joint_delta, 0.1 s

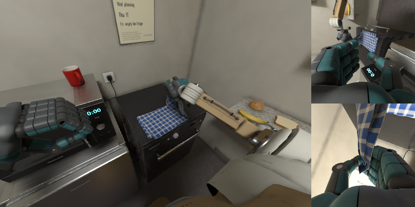R joints 3 54 130 8 -73 -62, 562 -467 243, 85 -35 -39, 18 90 -40, 0, tips 0 -13 181, 43 7 184, 14 7 184, -14 7 184, -43 7 184. L joints 32 34 132 94 -91 -12, 391 48 340, 8 -85 -52, -10 51 -86, 26, tips 0 27 180, 43 -24 183, 14 -24 183, -14 -24 183, -43 -24 183. Torso joints 545. Head -31 39. Camera 94 -47 604, 66 -40 -63, -52 -85 0

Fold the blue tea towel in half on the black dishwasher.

R485443510494519407500t500524488i500490495m500490495r500490495l500490495 L500500500500500500501t500500500m500499500r500500500 E500500
